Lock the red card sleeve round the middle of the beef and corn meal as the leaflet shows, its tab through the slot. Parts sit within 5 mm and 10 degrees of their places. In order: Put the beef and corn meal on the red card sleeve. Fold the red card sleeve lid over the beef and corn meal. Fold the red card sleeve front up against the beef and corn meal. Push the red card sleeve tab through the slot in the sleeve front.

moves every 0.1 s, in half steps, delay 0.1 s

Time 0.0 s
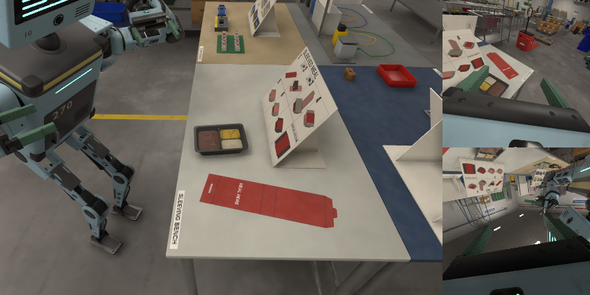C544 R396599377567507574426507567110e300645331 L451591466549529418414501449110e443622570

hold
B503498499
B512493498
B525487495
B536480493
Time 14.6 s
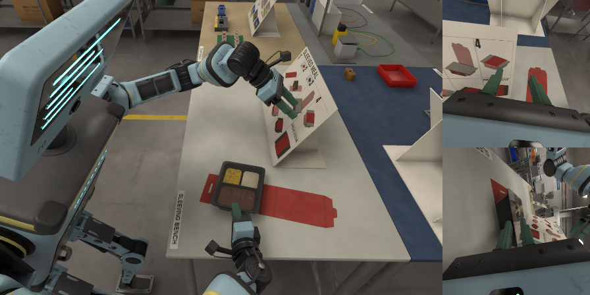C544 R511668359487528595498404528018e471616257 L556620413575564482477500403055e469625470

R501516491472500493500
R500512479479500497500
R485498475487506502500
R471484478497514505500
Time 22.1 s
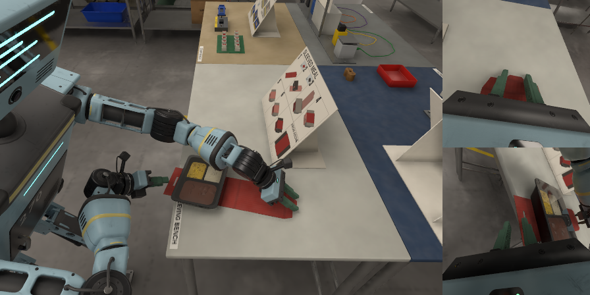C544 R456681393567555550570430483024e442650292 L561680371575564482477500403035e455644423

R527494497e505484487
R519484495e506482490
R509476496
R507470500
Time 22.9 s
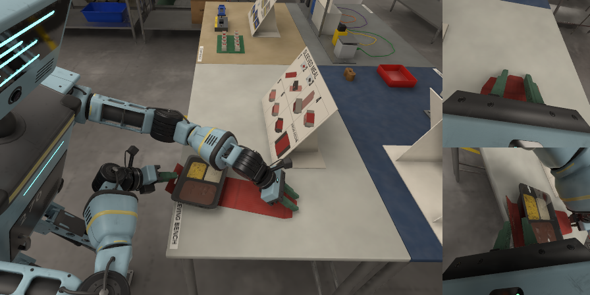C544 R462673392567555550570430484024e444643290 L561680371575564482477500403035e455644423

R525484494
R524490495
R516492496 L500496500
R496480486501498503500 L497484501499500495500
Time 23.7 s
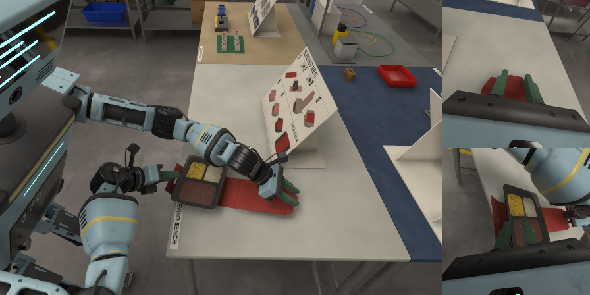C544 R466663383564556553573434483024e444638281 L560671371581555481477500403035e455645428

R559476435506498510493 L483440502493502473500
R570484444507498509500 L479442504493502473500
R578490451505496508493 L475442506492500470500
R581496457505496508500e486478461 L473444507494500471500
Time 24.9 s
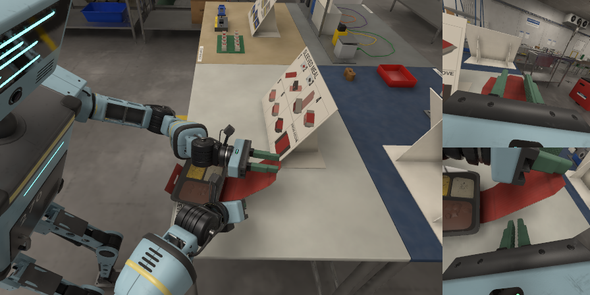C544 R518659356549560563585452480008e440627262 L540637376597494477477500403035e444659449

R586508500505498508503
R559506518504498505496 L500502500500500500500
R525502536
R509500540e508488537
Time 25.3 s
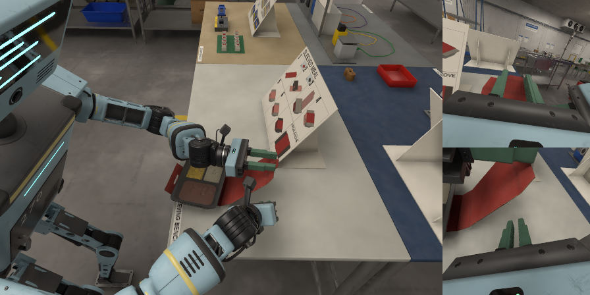C544 R533660360545560566588457480004e445631279 L539636376597491477477500403035e443661450

R504498537498502499500e509488533
R504498533e507496532
R504500528e506498529
R502498517
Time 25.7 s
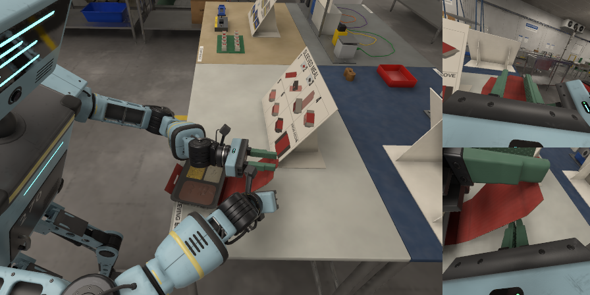C544 R534660366546560566587456479004e446629284 L539636376597491477477500403035e443661450

L499500502
hold
hold
L500500500500500500515
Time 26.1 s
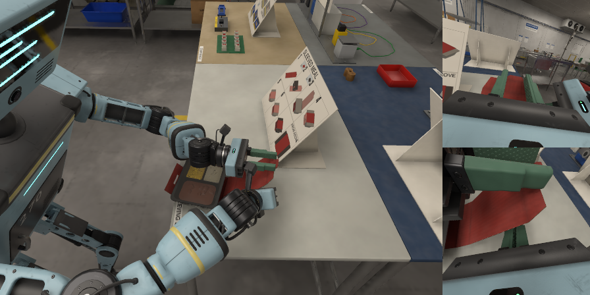C544 R534660368546560566587456479004e447629286 L539636376597491477477500403035e443661450

hold
hold
hold
L497500501
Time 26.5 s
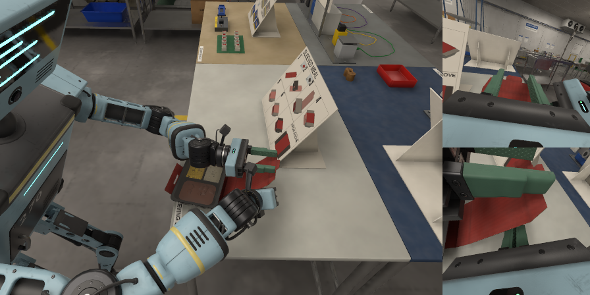C544 R534660368546560566587456479003e447629286 L539636376597491477477500403050e443661450

L478500506
L455500513
R495496501501500503500 L443500522495500504500
R487488502500500507500 L440504527489498510500
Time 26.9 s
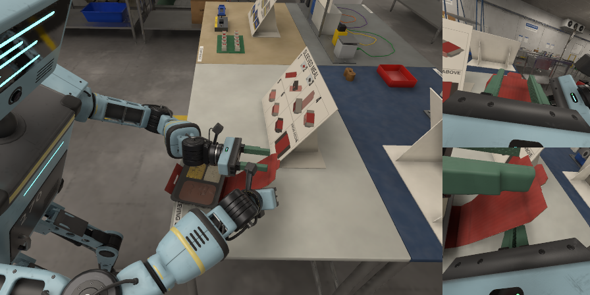C544 R534660368546560566588456479003e447629286 L532636378597492477477500403050e441662453

R485478503499500513500 L447508527483496518500
R485470503499502518500 L458512524478496522500
R486466504498502520500 L466514526474496524500
R486466504498502522500 L468514527474496524500
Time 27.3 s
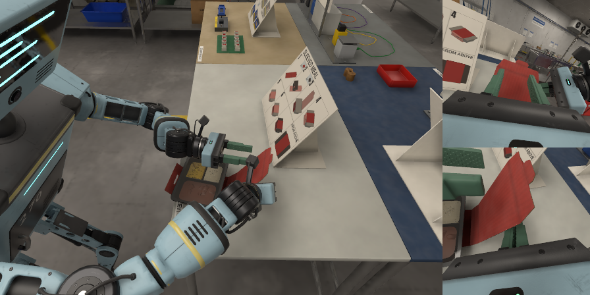C544 R531653368538566565592468479004e447624288 L520639385598504480481480404050e435664460

R488470505500502521500 L470514531476496525500
R491478504498502515500 L474516533476496525500
R494488503498500508500 L476518532474496524500
R500496500501500503500 L480520534474496524500
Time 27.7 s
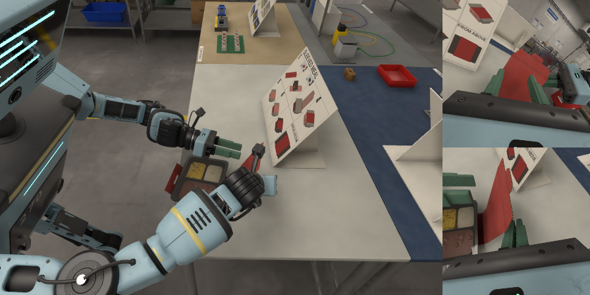C544 R528648369531571564595478478003e448619291 L514642392596519481490459409050e431665465

L481520535476496525500
R500500500 L482520538475496527500
L485520538474496524500
L488520537475496523500
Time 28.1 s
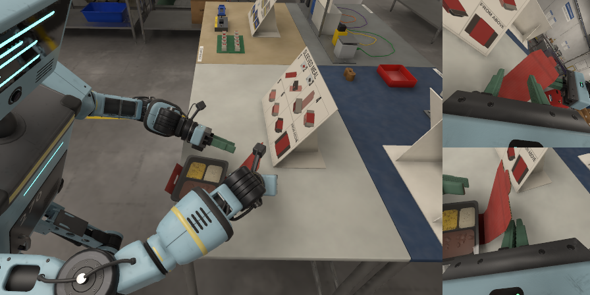C544 R529648369531570564595479478003e448620291 L510647400592533478502441419050e426664472

L491518532481496521500e480500518
L495514525485498517500
L498510515489498510500
hold
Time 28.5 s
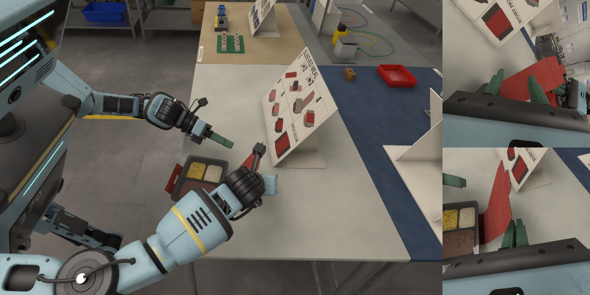C544 R529648369531570564595479478003e448620291 L509650406588541476512432427050e422664475

hold
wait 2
B499500500
B497500500
B495501500
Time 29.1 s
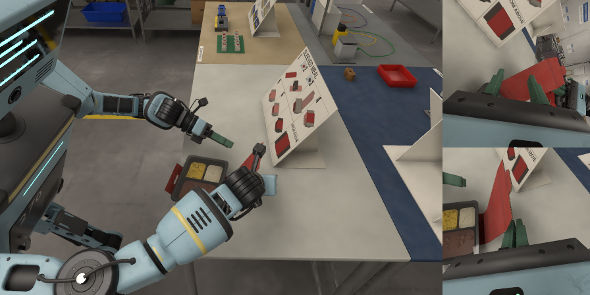C544 R528648369531570564595479478003e447620291 L509650406588541476512432427050e422664475

B494501500
B493501500
B492501500
B491501500
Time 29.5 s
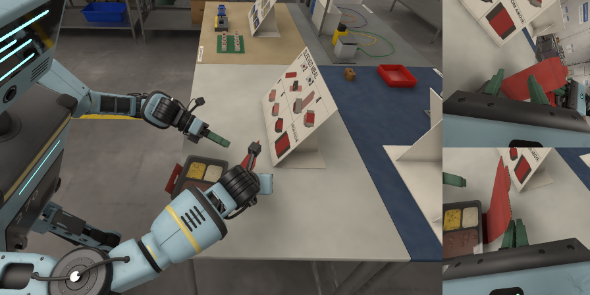C544 R526648370531570564595479478003e445620292 L506650406588541476512432427050e420664476

B491501500
B490502500
B490502500
B490501500
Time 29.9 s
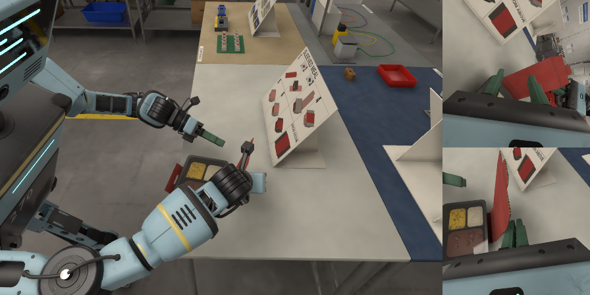C544 R521648370531570564595479478003e441620293 L502650407588541476512432427050e416664477

B491501500
B492501500
B493501500
B493501500
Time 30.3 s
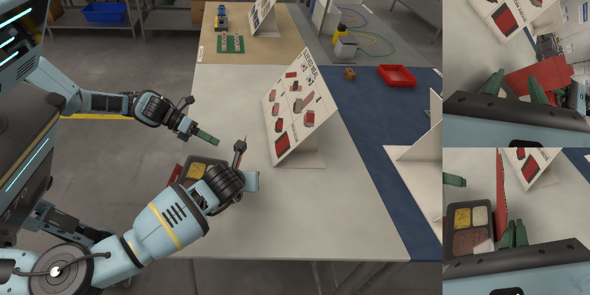C544 R517648371531570564595479478003e436620294 L497650408588541476512432427050e411664478

B494501500
B496500500
hold
hold
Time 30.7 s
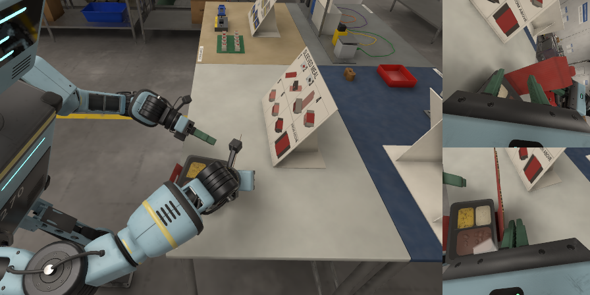C544 R515648372531570564595478478003e435620294 L495650409588541476512432427050e409664478

B499501500
B497501500
B495501500
B494501500
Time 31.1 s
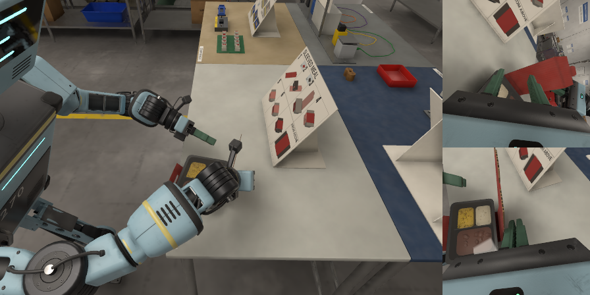C544 R515648372531570564595479478003e434620295 L495650409588541476512432427050e409664478

B493501500
B492501500
B492501500
B491501500
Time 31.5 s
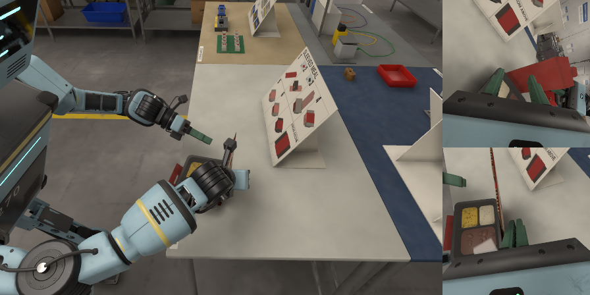C544 R511648373531570564595479478003e431620295 L492650410588541476512432427050e406664479

B490501500
B490501500
B490501501
B491501501
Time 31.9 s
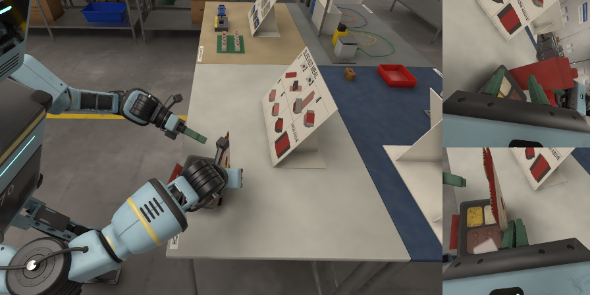C544 R507648374531570564595479478003e426620296 L487650411588541476512432427050e400664480

B491502500
B492502499
B494501500
B495500500
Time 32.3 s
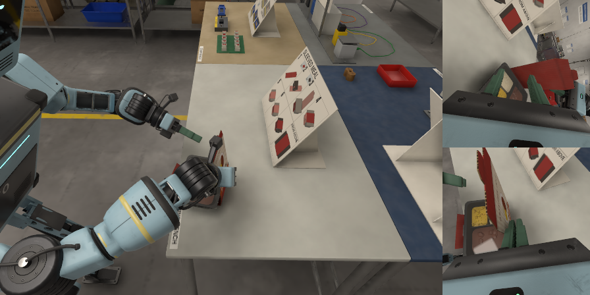C544 R503648375531570564595478478003e422620297 L483650412588541476512432427050e397664481

B496500500
hold
hold
B499500500
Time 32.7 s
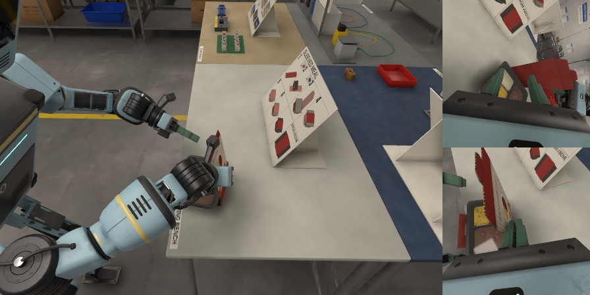C544 R502648375531570564595478478003e421620297 L482650412588541476512432427050e396664481

hold
hold
hold
hold
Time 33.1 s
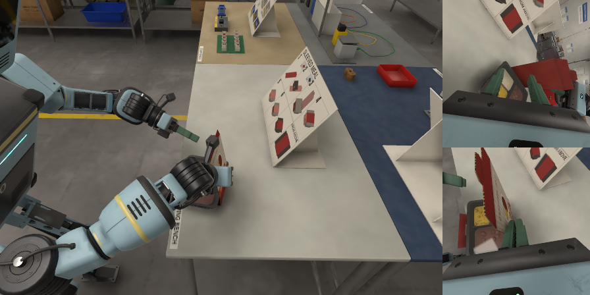C544 R502648375531570564595479478003e421620297 L482650412588541476512432427050e396664481

L495504497494500506503
L488506493486498512497
L484508488480498518500
L482510487478498522494
